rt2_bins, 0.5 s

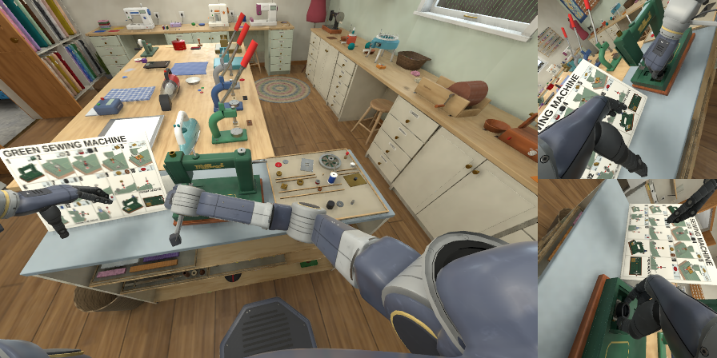R 502 201 64, 41 -19 -89, 40 91 0, 14, tips 15 27 124, 15 67 125, 7 45 63, -10 43 56, -22 42 51. L 448 436 174, 0 0 -100, -79 62 0, 96, tips 15 12 123, 21 -106 124, 4 -106 125, -13 -107 122, -28 -104 102. Base. Head -11 50. Camera 109 -12 624, 63 -13 -76, -20 -98 0

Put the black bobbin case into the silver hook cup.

0 132 129 122 128 128 128 255 128 128 128 128 128 128 128 128 128 128 128 128 128 128 128 128 128 128 128 128 128 0 128 128 128 128 128 128 128 128 128 128 128 128 128 128 128 128 128 128 128 128
